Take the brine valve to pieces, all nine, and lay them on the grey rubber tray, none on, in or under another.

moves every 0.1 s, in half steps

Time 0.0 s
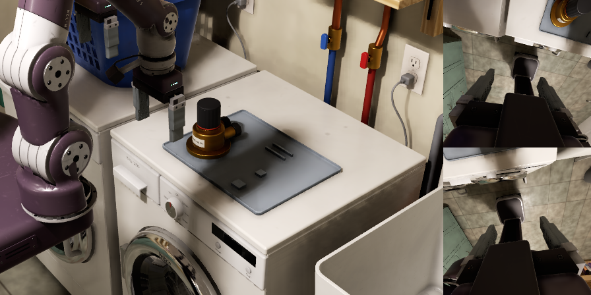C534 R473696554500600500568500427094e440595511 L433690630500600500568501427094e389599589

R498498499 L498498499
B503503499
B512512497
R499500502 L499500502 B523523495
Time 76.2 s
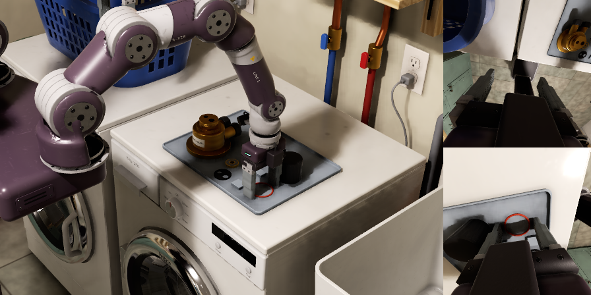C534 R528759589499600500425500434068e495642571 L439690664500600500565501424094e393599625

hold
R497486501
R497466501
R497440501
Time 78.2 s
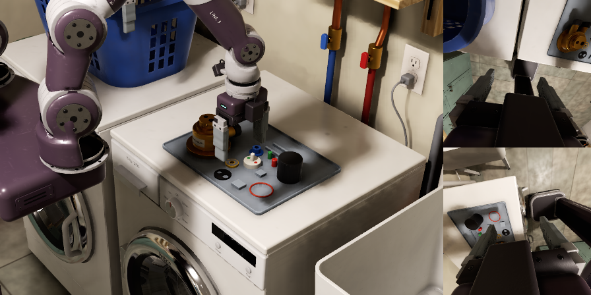C534 R514712561500600500425500434094e467604546 L440690664500600500565501424094e393599625

hold
hold
R498498499
hold
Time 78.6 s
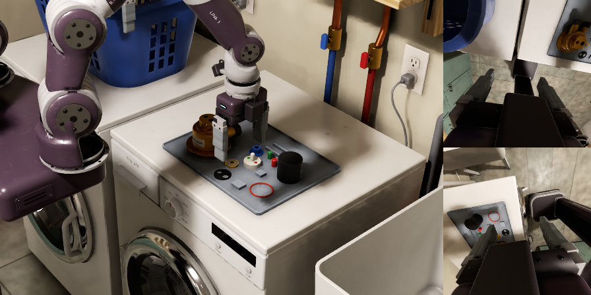C534 R514712560500600500425500434094e467604546 L439690664500600500565501424094e393599625

hold
hold
hold
hold
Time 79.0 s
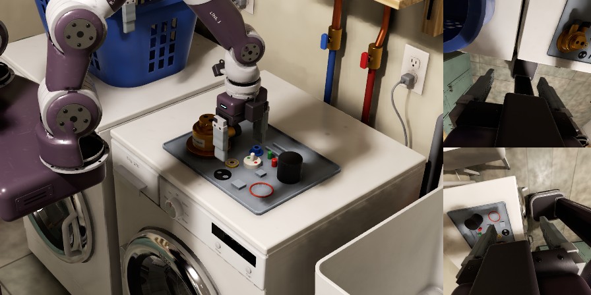C534 R514712560500600500425500434094e467604546 L440690664500600500565501424094e393599625

hold
hold
hold
hold
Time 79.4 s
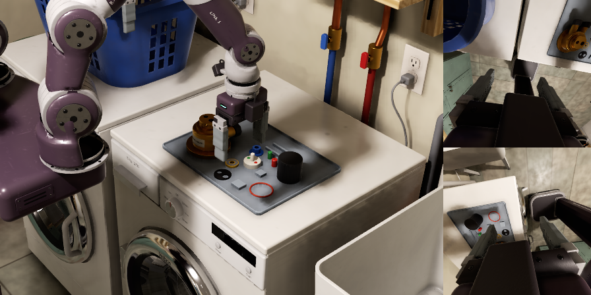C534 R514712560500600500425500434094e467604546 L440690664500600500565501424094e393599625

done
